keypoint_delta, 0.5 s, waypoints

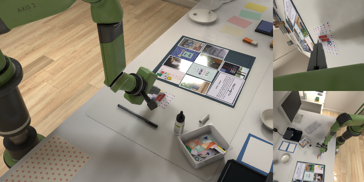R 76 650 674, 55 67 51, -49 75 -45, 0. Camera 683, 0 69 72, 100 0 0

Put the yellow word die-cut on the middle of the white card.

R500504500507489507493511493
